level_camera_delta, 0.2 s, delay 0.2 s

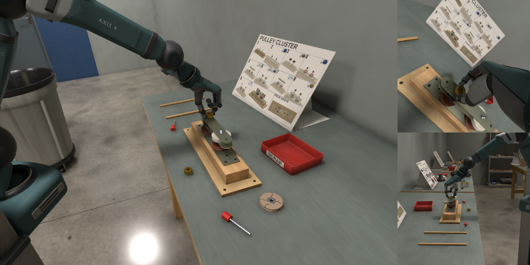R 8 376 746, 0 100 0, 91 0 42, 9, tips 10 30 124, 20 63 126, 7 45 70. Base. Camera 505, -3 51 86, 100 7 0

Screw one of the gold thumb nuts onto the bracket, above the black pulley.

R500500500500500500506t505495500i495505500m500500499 B500500500
